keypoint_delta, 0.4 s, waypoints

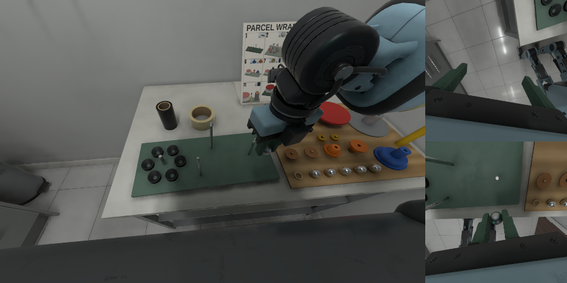R 127 283 183, 0 100 1, 96 0 29, 24. L -420 177 64, 0 100 0, 91 0 -41, 110. Base. Head -5 54. Camera 438, 0 81 58, 100 0 0

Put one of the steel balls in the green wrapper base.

R345495520495498510479498524 L500501500500499500500500500 B500500500 E500500
